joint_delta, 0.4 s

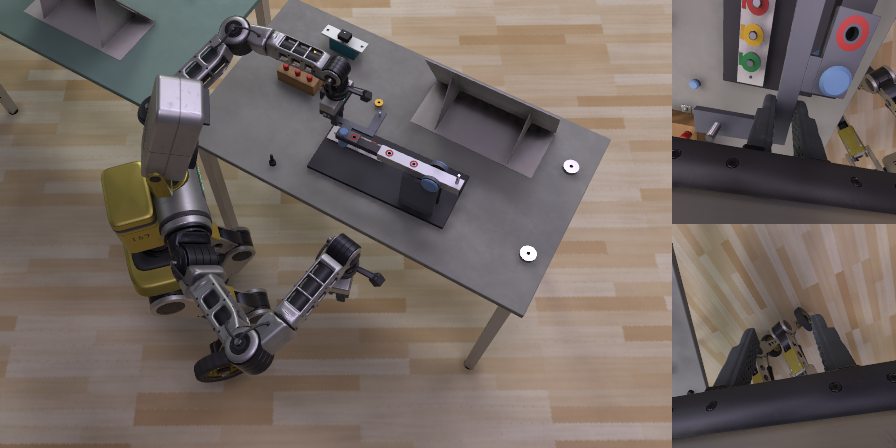R joints 144 69 -126 105 -69 100 62, 379 -361 275, 0 0 -100, -50 -87 -1, 54. L joints 109 29 -105 77 -72 89 -1, 520 156 212, 0 0 -100, -72 -69 0, 18. Torso joints 359. Base. Camera 201 -931 1826, 12 43 -90, 96 -29 -1

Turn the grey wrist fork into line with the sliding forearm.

L501501500501496500489518 B500500500
